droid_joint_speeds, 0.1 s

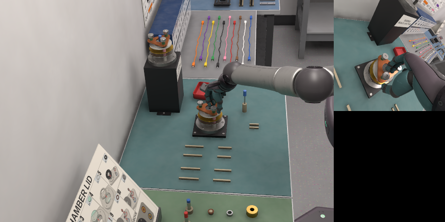R joints -59 67 -75 109 62 33 15, 546 -26 124, 0 -1 -100, 62 -79 0, 36, tips 15 21 124, 24 72 125, 6 73 125, -10 41 64, -21 39 58. Torso joints 753. Base. Camera 308 1378 1180, 23 -77 -60, -97 -23 -8

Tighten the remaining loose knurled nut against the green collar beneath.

[0.13, -0.34, 0.27, 0.11, 0.18, -0.39, -0.70, 0.63, 0.000, 0.000, 0.000, 0.000, 0.000, 0.000, 0.000, 0.000, 0.000, 0.000, 0.000, 0.000, 0.000, 0.000, 0.000, 0.000, 0.000, 0.000, 0.00]
